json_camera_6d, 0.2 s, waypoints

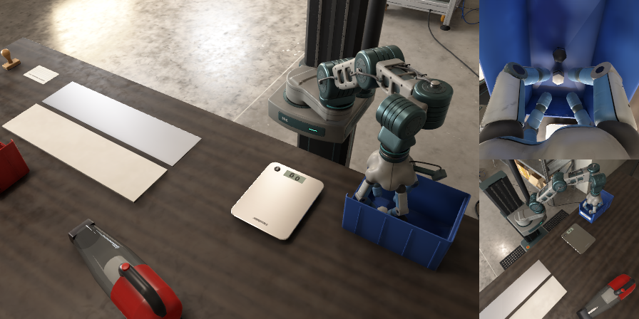R 347 100 1006, 12 71 70, -96 26 -10, 47, tips 0 -33 157, 33 0 157, 0 33 158, -33 0 158. Camera 883, -6 -70 -71
{"arm": {"position": [0.347, 0.100, 1.006], "rotation": [0.253, 0.656, -0.711, -0.960, 0.263, -0.098], "gripper": 0.047, "thumb": [0.000, -0.033, 0.157], "index": [0.033, 0.000, 0.157], "middle": [0.000, 0.033, 0.158], "ring": [-0.033, 0.000, 0.158]}}

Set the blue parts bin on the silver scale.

{"arm": {"position": [0.351, 0.073, 0.970], "rotation": [0.430, 0.553, -0.714, -0.890, 0.395, -0.230], "gripper": 0.047, "thumb": [0.000, -0.033, 0.157], "index": [0.033, 0.000, 0.157], "middle": [0.000, 0.033, 0.157], "ring": [-0.033, 0.000, 0.157]}}
